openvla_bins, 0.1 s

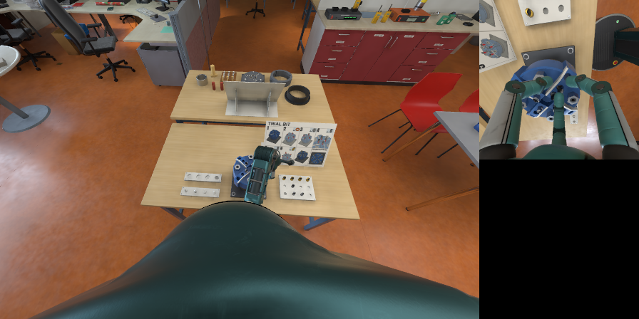R 135 61 806, -1 52 85, -66 64 -40, 26, tips 0 -21 152, 19 11 152, -19 11 152. Camera 960, 0 -53 -85

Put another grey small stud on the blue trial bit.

134 129 127 127 135 139 45 128 128 128 128 128 128 128 128 128
